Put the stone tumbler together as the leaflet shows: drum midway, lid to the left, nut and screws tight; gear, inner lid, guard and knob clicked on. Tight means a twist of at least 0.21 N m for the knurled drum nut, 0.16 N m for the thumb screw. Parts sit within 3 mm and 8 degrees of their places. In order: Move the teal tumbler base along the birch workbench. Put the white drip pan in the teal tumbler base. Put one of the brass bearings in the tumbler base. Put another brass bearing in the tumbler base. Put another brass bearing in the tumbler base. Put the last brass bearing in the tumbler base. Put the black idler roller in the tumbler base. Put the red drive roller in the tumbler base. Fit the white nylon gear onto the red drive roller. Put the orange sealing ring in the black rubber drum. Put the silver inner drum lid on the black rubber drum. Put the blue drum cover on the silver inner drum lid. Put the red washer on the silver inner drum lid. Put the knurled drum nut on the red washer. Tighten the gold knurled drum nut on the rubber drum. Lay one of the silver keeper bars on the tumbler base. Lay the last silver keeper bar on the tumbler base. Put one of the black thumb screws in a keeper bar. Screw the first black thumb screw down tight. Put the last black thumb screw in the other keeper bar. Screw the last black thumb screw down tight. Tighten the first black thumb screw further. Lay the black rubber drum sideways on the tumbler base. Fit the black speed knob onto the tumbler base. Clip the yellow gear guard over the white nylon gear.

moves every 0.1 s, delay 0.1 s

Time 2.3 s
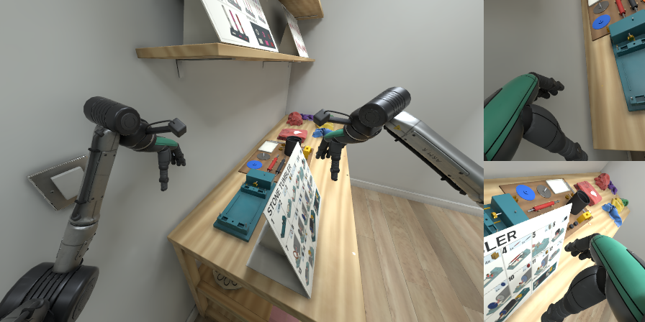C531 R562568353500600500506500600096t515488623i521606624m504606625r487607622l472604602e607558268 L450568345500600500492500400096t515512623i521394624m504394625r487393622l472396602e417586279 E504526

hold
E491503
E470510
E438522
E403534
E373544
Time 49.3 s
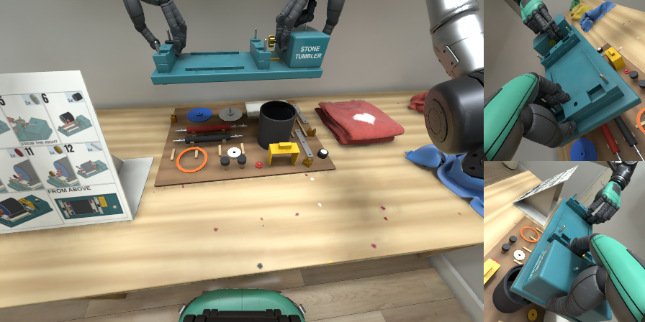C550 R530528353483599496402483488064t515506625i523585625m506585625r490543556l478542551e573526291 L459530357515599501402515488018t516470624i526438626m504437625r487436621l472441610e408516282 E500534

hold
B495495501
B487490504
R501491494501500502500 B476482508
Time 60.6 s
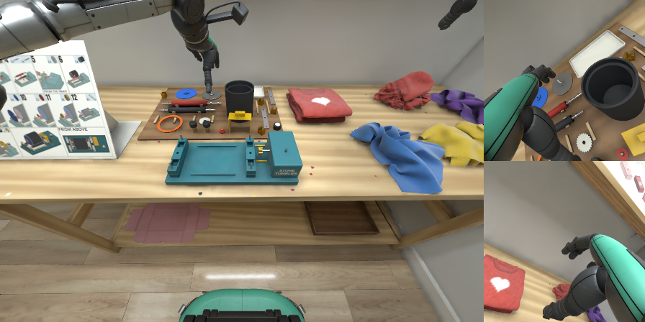C550 R580506342509587549514450585086t515496625i524597626m506597626r490540566l479539559e617538259 L477555377500600502499502400096t515537606i521370607m504370608r487370605l470377586e420514288 E500534

B534481501
B536479501
B538478501
B538478501
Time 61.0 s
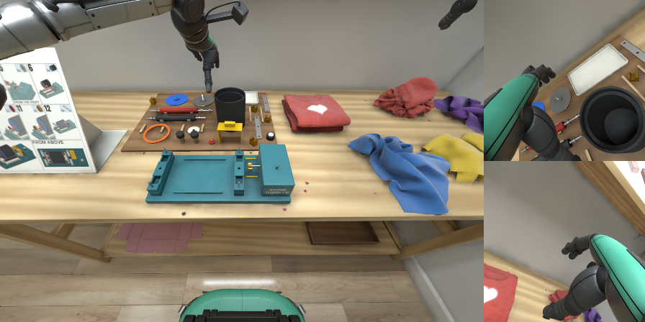C550 R580506342509587549514450586086t515496625i524597626m506597626r490540566l479539559e616538257 L477555377500600502499502400096t515537606i521370607m504370608r487369605l470377586e419514286 E500534

B538479501
B536480501
B534480501
B531482501
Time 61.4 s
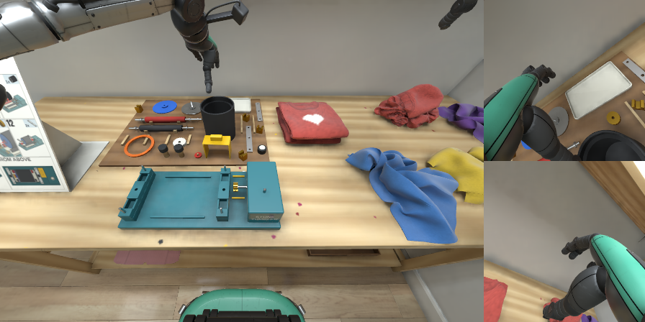C550 R580506342509587549514450586086t515496625i524597626m506597626r490540566l479539559e617538258 L477556377500600502499502400096t515537606i521370607m504370608r487369605l470377586e420514288 E500534

B527484501
B523487500
B518490500
B513493500
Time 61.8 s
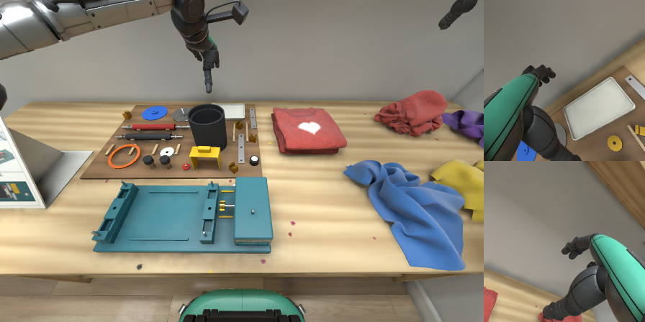C550 R580506342509587549514450586086t515496625i524597626m506597626r490540566l479539559e616538258 L477556377499600502499502400096t515537606i521370607m504370608r487369605l470377586e420514287 E500534

B507496501
hold
hold
hold
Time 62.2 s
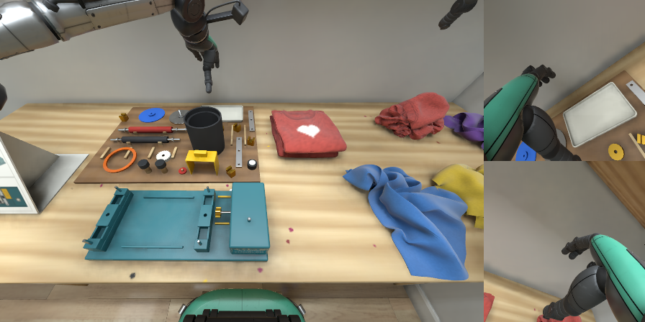C550 R580506342509587549514450586086t515496625i524597626m506597626r490540566l479539559e617538259 L477556377500600502499502400096t515537606i521370607m504370608r487369605l470377586e420514288 E500534

hold
hold
hold
hold
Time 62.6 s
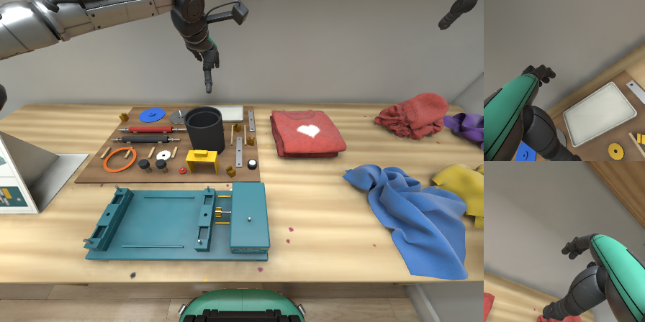C550 R580506342509587549514450586086t515496625i524597626m506597626r490540566l479539559e617538258 L477556377500600502499502400096t515537606i521370607m504370608r487369605l470377586e420514288 E500534

L500507503t500497503i500503503m500503503r500503503l501504504
L499517508t500491507i500509507m500508507r500509507l502508509
L499529514t500488509i500513510m500512510r500512510l501510510
L499535518t500490507i500512509m500513509r500512509l500505505
